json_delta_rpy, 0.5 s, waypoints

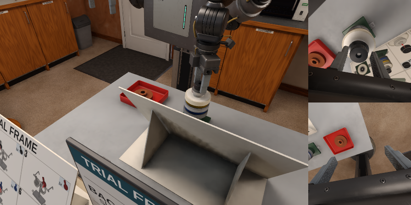R 455 -77 370, 0 0 -100, 0 -100 0, 110. L 395 330 181, 0 0 -100, 64 77 0, 51. Camera 921 571 553, -59 -50 -63, -65 76 1

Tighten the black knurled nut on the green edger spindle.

{"right": {"position": {"x": -0.2, "y": 0.3, "z": 0.0}}, "left": {"position": {"x": -0.6, "y": -0.3, "z": 0.7}, "rotation": {"roll": 0.0, "pitch": 0.0, "yaw": 33.4}}}
